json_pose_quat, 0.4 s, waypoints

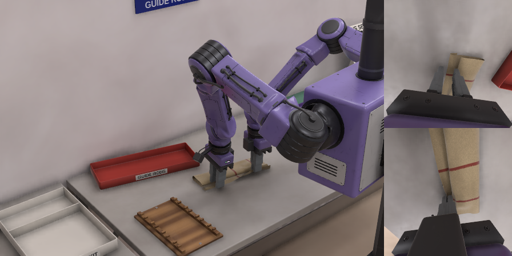R 439 -55 823, 0 0 -100, 96 -27 0, 2. L 474 96 823, 11 -3 -99, 97 -24 11, 24. Base. Camera -582 1209 1815, 64 -61 -46, -70 -72 -2
{"right": {"position": [0.439, -0.055, 0.823], "rotation": [0.001, -0.798, -0.603, -0.002], "gripper": 0.002}, "left": {"position": [0.474, 0.096, 0.823], "rotation": [0.046, 0.785, 0.616, 0.033], "gripper": 0.024}, "base": [0.000, 0.000, 0.000]}

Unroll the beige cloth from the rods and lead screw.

{"right": {"position": [0.439, -0.055, 0.822], "rotation": [0.001, -0.801, -0.599, -0.001], "gripper": 0.000}, "left": {"position": [0.474, 0.094, 0.813], "rotation": [0.031, 0.786, 0.617, 0.023], "gripper": 0.021}}
